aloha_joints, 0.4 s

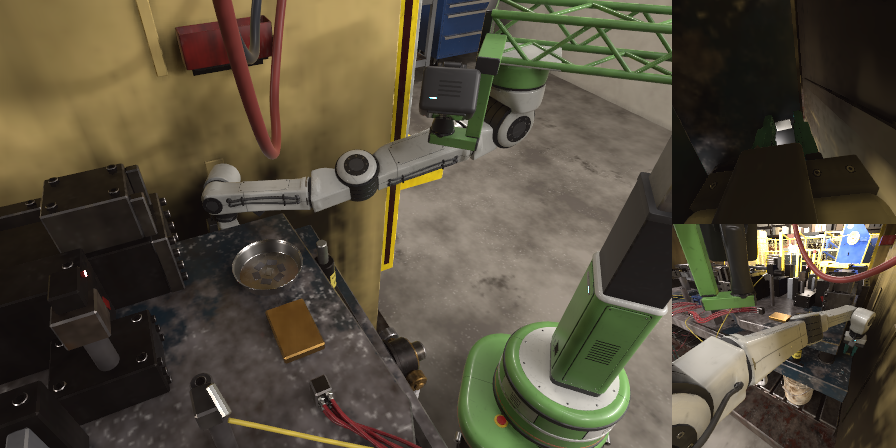R joints -45 75 70 27 -62 -80 -29, 949 331 14, 8 9 -99, 74 -67 0, 28. Torso joints 541. Camera 348 1029 859, 28 -70 -65, -93 -36 -1
[-0.781, 1.316, 1.216, 0.472, -1.083, -1.391, -0.503, 0.30, 0.541]

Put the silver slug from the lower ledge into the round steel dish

[-0.779, 1.316, 1.214, 0.466, -1.083, -1.389, -0.500, 0.00, 0.541]
